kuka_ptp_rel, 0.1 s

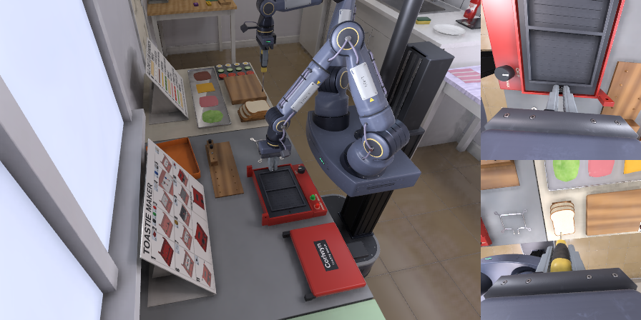R joints -31 -10 -36 105 -26 82 -2, 319 -355 1110, 0 0 -100, 0 -100 0, 29. L joints -63 55 -52 115 36 39 83, 380 59 877, 0 0 -100, 100 0 0, 8. Torso joints 524. Base. Camera 661 840 1691, -14 -71 -69, -98 20 -1

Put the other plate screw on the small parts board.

R: GRIP(0.3)
L: PTP_REL {A1 -0.22, A2 -0.18, A3 -0.24, A4 -0.06, A5 -0.20, A6 0.30, A7 0.16}
L: GRIP(6.5)
